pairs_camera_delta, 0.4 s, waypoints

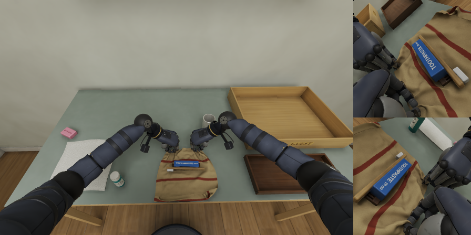R 103 158 739, 0 66 75, -100 6 -5, 0, tips 17 42 122, 17 55 123, 7 44 67, -9 40 59, -21 40 54. L -28 164 735, 0 66 75, -100 -2 2, 0, tips 16 -41 122, 17 -55 123, 7 -44 66, -10 -40 59, -21 -40 54. Base. Head 0 49. Camera 673, 0 -66 -75

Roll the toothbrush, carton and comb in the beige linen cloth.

R: position x=-3 y=+0 z=+0 thumb thumb_x=+1 thumb_y=+13 thumb_z=-5 index index_x=+3 index_y=-13 index_z=-5 middle middle_x=+0 middle_y=+1 middle_z=-4 ring ring_x=-1 ring_y=+1 ring_z=-3 little little_x=+0 little_y=+1 little_z=-2 | L: position x=+4 y=+0 z=+1 thumb thumb_x=+1 thumb_y=-15 thumb_z=-5 index index_x=+3 index_y=+14 index_z=-5 middle middle_x=+0 middle_y=-1 middle_z=-3 ring ring_x=+0 ring_y=-1 ring_z=-2 little little_x=+0 little_y=-1 little_z=-2 | base forward=+0 left=+0 turn_left=+0.0
